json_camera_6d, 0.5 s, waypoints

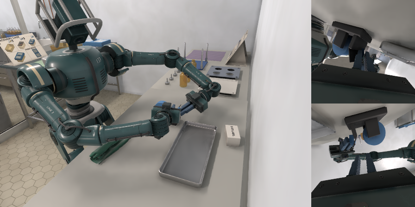R 65 14 889, 25 -30 92, -97 -12 22, 18. L 122 41 959, -82 53 -22, 53 55 -64, 9. Base. Camera 1440, -5 -88 -48
{"right": {"position": [0.065, 0.014, 0.889], "rotation": [-0.049, 0.946, 0.319, -0.968, -0.124, 0.219], "gripper": 0.018}, "left": {"position": [0.122, 0.041, 0.959], "rotation": [0.222, 0.642, 0.733, 0.528, 0.553, -0.644], "gripper": 0.009}, "base": [0.000, 0.000, 0.000]}

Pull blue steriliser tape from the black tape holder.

{"right": {"position": [0.065, 0.014, 0.889], "rotation": [-0.049, 0.946, 0.319, -0.968, -0.124, 0.219], "gripper": 0.018}, "left": {"position": [0.118, 0.043, 0.959], "rotation": [0.222, 0.642, 0.733, 0.531, 0.551, -0.644], "gripper": 0.011}, "base": [0.000, 0.000, 0.000]}
